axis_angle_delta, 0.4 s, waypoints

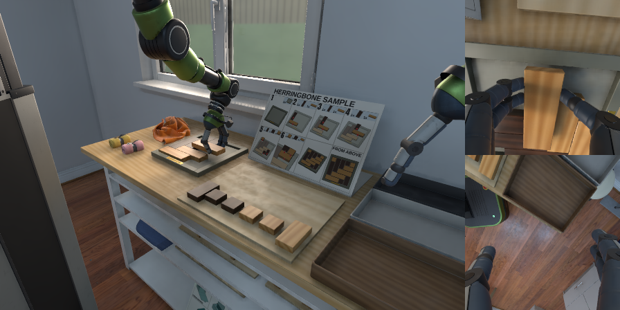R 659 -69 1074, 0 0 -100, 100 0 0, 126, tips 0 -75 146, 12 74 147, -12 74 147. L 251 573 837, 0 2 -100, -62 -79 -2, 41, tips 0 29 145, 12 -29 146, -12 -29 146. Base. Camera 384 -430 1269, -6 91 -42, 100 6 -1

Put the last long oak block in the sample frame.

right position: 0.0 0.0 0.0
left position: 0.0 0.1 -0.4; rotation: 0.84 0.52 0.12 0.2; gripper: 2.7; thumb: 0.0 -2.1 -0.7; index: 0.0 1.8 -0.5; middle: 0.0 1.7 -0.5
base: 0.0 0.0 0.0
